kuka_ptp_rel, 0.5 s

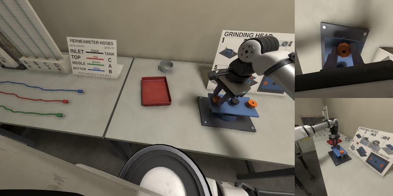R joints 85 101 -75 116 107 -98 -88, 620 -181 103, 0 0 -100, 86 52 0, 33. Torso joints 505. Base. Camera 242 22 490, 59 18 -78, 29 -96 0

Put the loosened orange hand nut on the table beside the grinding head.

PTP_REL {A1 -0.83, A2 -1.42, A3 1.71, A4 -0.46, A5 -0.57, A6 -2.42, A7 -49.90}
GRIP(0.0)
SET_torso({t1 -1.3})
